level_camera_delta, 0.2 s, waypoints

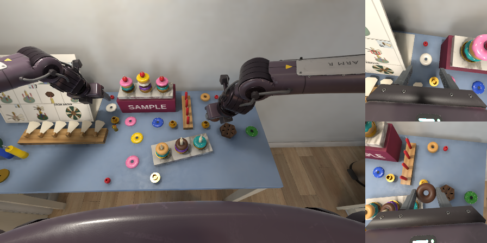R 127 501 365, -10 90 41, 97 0 24, 49. L -364 513 462, -2 90 42, 100 0 6, 70. Base. Head -2 56. Camera 636, 0 83 56, 100 0 0

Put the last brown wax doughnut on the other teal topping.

R475501467499498500496 L500500500 B500500500
